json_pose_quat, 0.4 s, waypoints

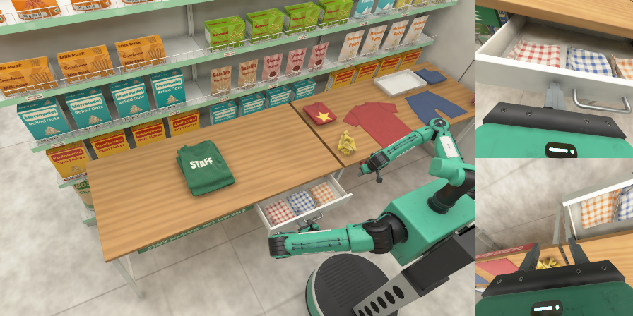R 458 -145 964, 24 -18 -95, 18 97 -14, 59. L 427 280 740, 85 0 -53, 0 -100 0, 0. Base. Camera -139 1034 2359, 55 -30 -77, -43 -90 4
{"right": {"position": [0.458, -0.145, 0.964], "rotation": [0.127, 0.082, 0.985, -0.081], "gripper": 0.059}, "left": {"position": [0.427, 0.280, 0.740], "rotation": [0.001, -0.875, 0.003, -0.484], "gripper": 0.000}, "base": [0.000, 0.000, 0.000]}

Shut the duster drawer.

{"left": {"position": [0.582, 0.278, 0.740], "rotation": [0.001, -0.874, 0.002, -0.486]}}
